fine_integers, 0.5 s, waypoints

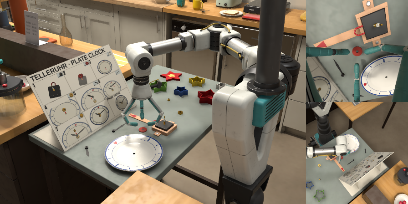R 493 -73 12, 0 0 -100, -72 70 0, 44, tips 0 -29 167, 25 14 168, -25 14 168. Camera -254 684 728, 59 -64 -49, -74 -67 -1
49288,-7300,1221,12211,-28937,-8,4438,0,-2854,16718,2456,1448,16793,-2501,1412,16759

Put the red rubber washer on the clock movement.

49272,-7293,-2254,12216,-28933,-6,4466,0,-2877,16707,2444,1451,16802,-2553,1422,16749
